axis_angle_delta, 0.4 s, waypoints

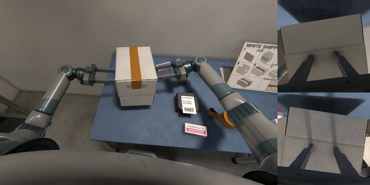R 609 -13 959, -23 96 -18, -97 -22 10, 70. L 560 206 959, 20 -96 -17, 97 22 -10, 70. Base. Head 8 58. Camera 124 10 1516, 52 7 -85, 14 -99 0

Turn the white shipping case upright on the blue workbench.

right position: -0.1 0.6 2.3; rotation: -0.16 0.99 0.00 18.8; gripper: 7.0
left position: 0.2 -0.5 2.2; rotation: -0.28 0.96 0.00 19.1
